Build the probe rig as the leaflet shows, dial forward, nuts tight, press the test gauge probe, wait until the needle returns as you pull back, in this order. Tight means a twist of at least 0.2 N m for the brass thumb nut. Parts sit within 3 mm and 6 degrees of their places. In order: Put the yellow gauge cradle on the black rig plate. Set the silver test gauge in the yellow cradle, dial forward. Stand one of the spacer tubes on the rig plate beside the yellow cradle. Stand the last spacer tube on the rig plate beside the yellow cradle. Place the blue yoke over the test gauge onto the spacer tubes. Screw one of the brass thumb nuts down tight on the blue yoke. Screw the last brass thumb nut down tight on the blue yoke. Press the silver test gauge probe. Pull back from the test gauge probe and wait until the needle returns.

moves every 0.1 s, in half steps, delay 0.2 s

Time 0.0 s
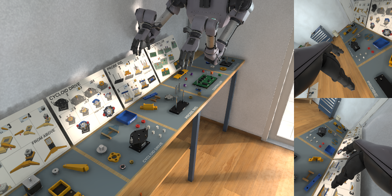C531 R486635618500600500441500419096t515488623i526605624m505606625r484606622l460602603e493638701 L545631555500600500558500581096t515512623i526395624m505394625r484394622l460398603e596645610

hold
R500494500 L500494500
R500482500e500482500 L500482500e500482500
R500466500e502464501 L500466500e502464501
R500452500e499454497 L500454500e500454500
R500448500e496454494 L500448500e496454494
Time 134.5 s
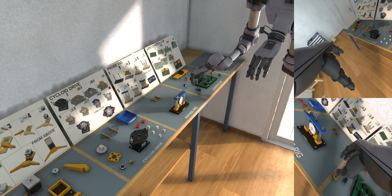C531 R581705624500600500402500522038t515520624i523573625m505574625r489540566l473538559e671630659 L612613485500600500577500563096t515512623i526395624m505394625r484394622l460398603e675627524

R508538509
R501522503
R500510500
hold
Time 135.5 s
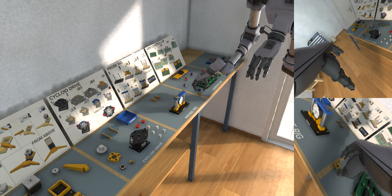C531 R584714627500600500402500518038t515520624i523573625m505574625r489540566l473538559e671630660 L612613485500600500577500563096t515512623i526395624m505394625r484394622l460398603e675627525

R500532500
R501528498
R500518500
hold
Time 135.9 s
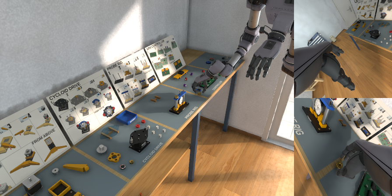C531 R584720627500600501401500515038t515520624i523573625m505574625r489540566l473538559e670631657 L612613485500600500577500563096t515512623i526395624m505394625r484394622l460398603e675627525

hold
hold
Rt500504500i500497500m500497500
Rt500505500i500495500m500495500
Rt500505500m500495500
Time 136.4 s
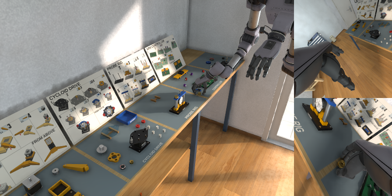C531 R584722627500600500401500515038t515520624i523573625m505574625r489540566l473538559e669632657 L612613485500600500577500563096t515512623i526395624m505394625r484394622l460398603e675627525

Rt500504500i500495500m500495500
Rt500504500i500495500m500495500
Rt500504500i500495500m500495500
Rt500504500i500495500m500495500
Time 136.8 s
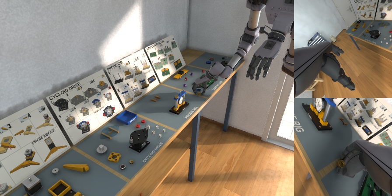C531 R584722627500600500401500515026t515526624i522567625m505567625r489540566l473538559e669632657 L612613485500600500577500563096t515512623i526395624m505394625r484394622l460398603e675627524

Rt500499500i500499500m500495500
Rt500503499i500498499m500499499
Rt500508498i500497499m500498499r500500498l500500499
Rt501510498r500500497l500500497
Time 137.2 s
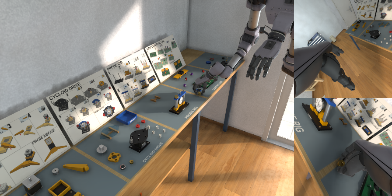C531 R584722627500600500401500515021t515527625i522563626m505563626r489540566l473538559e669631657 L612613485500600500577500563096t515512623i526395624m505394625r484394622l460398603e675627524

Rt501508498m500497499r500500497
Rt501508498i500495499m500496498r500500497l500500498
R500496500r500500497l500500498
R500488500r500500497l500500498
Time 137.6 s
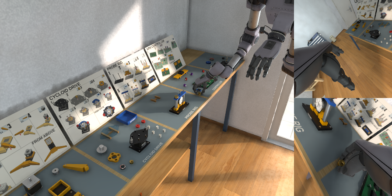C531 R584722627500600501401500515019t515529624i522564625m505563626r489540563l473538556e669632657 L612613485500600500577500563096t515512623i526395624m505394625r484394622l460398603e675627524

R498474499r500500497l500500498
R496456499500498500500r500501497l500501498
R489434490500496500500t501508498l500501498
R476418477500494500500r500501498l500501498
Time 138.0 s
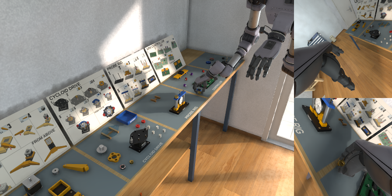C531 R584719627500600500401500515019t515529624i522563626m505563625r489540559l473538554e670631658 L612613485500600500577500563096t515512623i526395624m505394625r484394622l460398603e675627524

R457408458500490500500
R441404444501484498500
R432414433501482498500r500501499l500501499
R424428426500480500500
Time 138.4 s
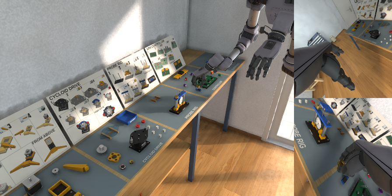C531 R578702622500600500401500510019t515529624i522563626m505563625r488542557l473539552e668629663 L612613485500600500577500563096t515512623i526395624m505394625r484394622l460398603e675627524

R425452428498480499500
R423466428498480499500
R431486435500484500500
R446510448500486500500
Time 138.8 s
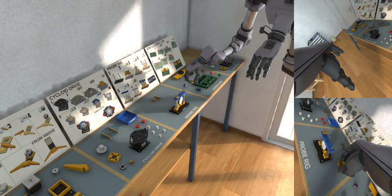C531 R563686607501600500400501496019t515529624i522563626m505563625r488543556l472540551e654634655 L612613485500600500577500563096t515512623i526395624m505394625r484394622l460398603e675627525

R465522467500490500500
R482522484
R494520492
R499518497
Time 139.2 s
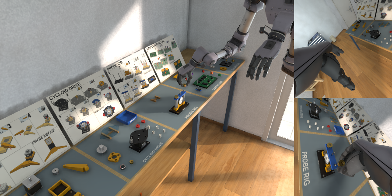C531 R550687595501600500401501485019t515529624i522563626m505563625r488543556l472540551e643638642 L612613485500600500577500563096t515512623i526395624m505394625r484394622l460398603e675627525

R500514500
R500510500
hold
R500502500
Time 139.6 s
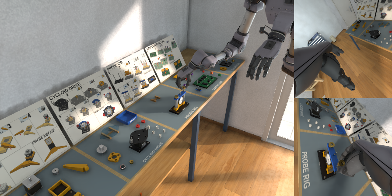C531 R549691595501600500401501485019t515529624i522563626m505563625r488543556l472540551e643639641 L612613485500600500577500563096t515512623i526395624m505394625r484394622l460398603e675627525

R500500500500498500500
hold
hold
hold
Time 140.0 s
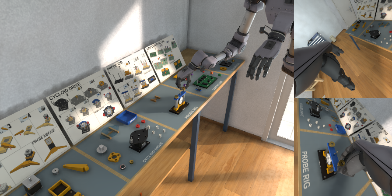C531 R549691594501600500401501484019t515529624i522563626m505563625r488543556l472540551e643639641 L612613485500600500577500563096t515512623i526395624m505394625r484394622l460398603e675627524

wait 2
R499502502497500501500
R501502504493502502500
R503504505492502499500
R502504501496500501500
R500506500
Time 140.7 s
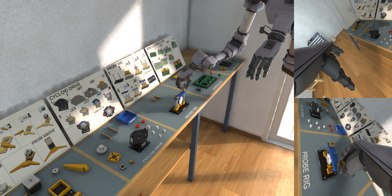C531 R550692595501600497401500485019t515529624i522563626m505563625r488543556l472540551e644638643 L612613485500600500577500563096t515512623i526395624m505394625r484394622l460398603e675627524

R500510500
R500512500
R500512500t500508498i500495498l500501500
R500510500
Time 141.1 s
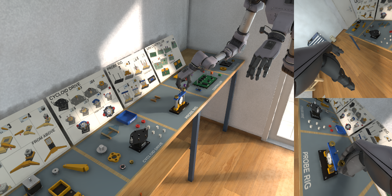C531 R550693595500600496401499484019t515529624i522563626m505563625r488543556l472540551e644638643 L612613485500600500577500563096t515512623i526395624m505394625r484394622l460398603e675627524

hold
hold
R499502502500516500500
R499502502500532500500
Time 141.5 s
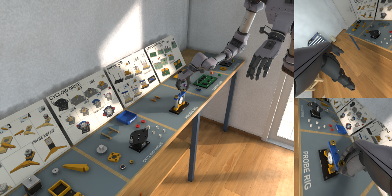C531 R550695595500600496401499484019t515529624i522563625m505562625r488543556l472541551e644638642 L612613485500600500577500563096t515512623i526395624m505394625r484394622l460398603e675627524

R499502502500548500500
R501502503500560500500
R501502503500568500500
R499502502501570498500
